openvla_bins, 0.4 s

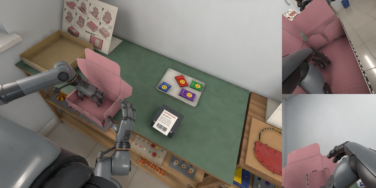R -107 75 716, -44 -63 64, 63 -72 -29, 82, tips 17 -2 124, 28 96 125, 6 96 125, -17 97 121. L -271 38 883, -5 58 81, -97 -23 10, 84, tips 17 4 123, 28 -96 125, 6 -96 124, -17 -97 121. Base. Camera 773, 7 -58 -81

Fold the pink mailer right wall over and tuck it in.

114 144 158 130 131 123 210 127 129 128 128 127 128 128 127 128 128 127 128 128 128 128 128 128 128 218 128 128 128 128 128 128 128 128 128 128 128 128 128 128 128
